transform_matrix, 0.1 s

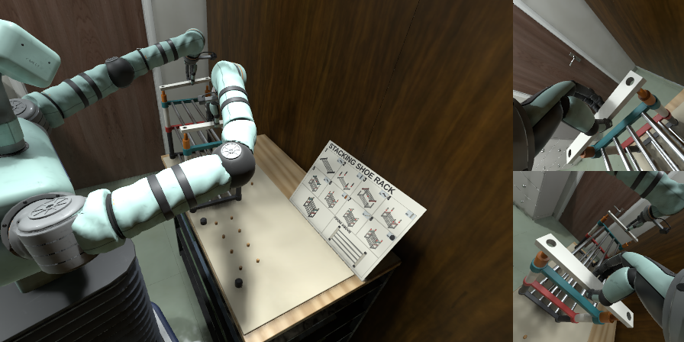R 524 25 375, 0 0 -100, 27 96 0, 20, tips 12 23 104, 19 56 105, 5 57 105. L 655 396 380, -5 2 -100, -26 -97 -1, 20, tips 13 -22 104, 20 -55 105, 6 -55 105. Base. Camera 88 -644 783, 56 58 -60, 75 -65 7
right matrix: -0.964 0.266 0.003 0.524 0.266 0.964 0.002 0.025 -0.002 0.003 -1.000 0.375; gripper: 0.020; thumb: 0.012 0.023 0.104; index: 0.019 0.056 0.105; middle: 0.005 0.057 0.105
left matrix: 0.965 -0.258 -0.051 0.655 -0.258 -0.966 0.020 0.396 -0.054 -0.006 -0.999 0.380; gripper: 0.020; thumb: 0.013 -0.022 0.104; index: 0.020 -0.055 0.105; middle: 0.006 -0.055 0.105
base: 0.000 0.000 0.000

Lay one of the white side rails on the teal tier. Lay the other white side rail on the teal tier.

right gripper: 0.006; thumb: 0.014 0.043 0.097; index: 0.018 0.045 0.102; middle: 0.005 0.047 0.101
left matrix: 0.962 -0.262 -0.076 0.656 -0.259 -0.965 0.042 0.396 -0.085 -0.020 -0.996 0.378; gripper: 0.006; thumb: 0.014 -0.044 0.096; index: 0.019 -0.043 0.102; middle: 0.005 -0.043 0.101
